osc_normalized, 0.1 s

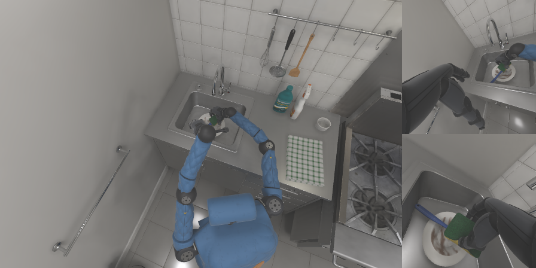R 785 -241 229, 9 2 -100, 96 27 9, 47, tips 17 14 124, 26 77 125, 6 77 125, -15 72 121. L 525 -34 577, 0 0 -100, -100 0 0, 96, tips 17 13 122, 29 -106 123, 6 -107 125, -18 -107 121. Camera 60 135 1491, 45 -16 -88, -39 -92 -4

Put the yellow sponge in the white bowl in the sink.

[0.003, 0.000, -0.018, 0.004, 0.007, 0.000, 0.35, 0.000, 0.000, 0.000, 0.000, 0.000, 0.000, 0.000, 0.000, 0.000, 0.000, 0.000, 0.000, 0.000, 0.000, 0.000, 0.000, 0.000, 0.000, -1.00, 0.000, 0.000, 0.000, 0.000, 0.000, 0.000, 0.000, 0.000, 0.000, 0.000, 0.000, 0.000]
